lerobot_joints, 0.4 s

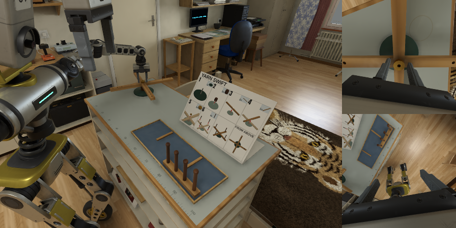R joints 151 15 -114 60 -36 116 -136, 386 -115 530, 0 0 -100, 0 -100 0, 110. L joints 30 94 -48 57 -77 77 -113, 272 706 89, 0 0 -100, 97 24 0, 44. Torso joints 414. Base. Camera 574 -520 661, -7 82 -57, 100 8 0
{"right_j1.pos": 151.3, "right_j2.pos": 15.4, "right_j3.pos": -114.2, "right_j4.pos": 60.2, "right_j5.pos": -36.3, "right_j6.pos": 115.6, "right_j7.pos": -135.6, "right_grip.pos": 100, "left_j1.pos": 29.6, "left_j2.pos": 93.7, "left_j3.pos": -47.6, "left_j4.pos": 56.7, "left_j5.pos": -77.3, "left_j6.pos": 76.9, "left_j7.pos": -113.3, "left_grip.pos": 40, "t1.pos": 414.3, "forward.pos": 0.0, "left.pos": 0.0, "turn_left.pos": 0.0}

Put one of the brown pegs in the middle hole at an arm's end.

{"right_j1.pos": 151.2, "right_j2.pos": 15.3, "right_j3.pos": -114.2, "right_j4.pos": 60.1, "right_j5.pos": -36.3, "right_j6.pos": 115.7, "right_j7.pos": -135.6, "right_grip.pos": 100, "left_j1.pos": 29.8, "left_j2.pos": 98.6, "left_j3.pos": -46.1, "left_j4.pos": 68.5, "left_j5.pos": -79.0, "left_j6.pos": 77.8, "left_j7.pos": -98.0, "left_grip.pos": 37, "t1.pos": 414.3, "forward.pos": 0.1, "left.pos": 0.0, "turn_left.pos": 0.0}
